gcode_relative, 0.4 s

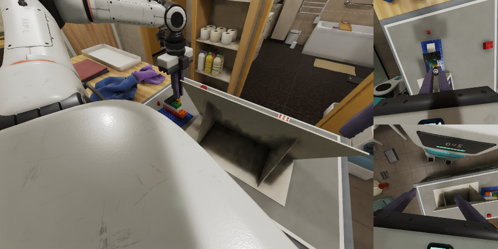R 304 -32 392, 0 0 -100, 1 100 0, 128. L 364 473 145, 1 0 -100, 97 24 1, 14. Base. Head 54 49. Camera 115 64 492, 38 54 -75, 81 -58 0

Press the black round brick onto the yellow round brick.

T2 G91 G1 X-0.3 Y-0.9 Z-3.1 A0.0 B0.0 C0.0 S0.4
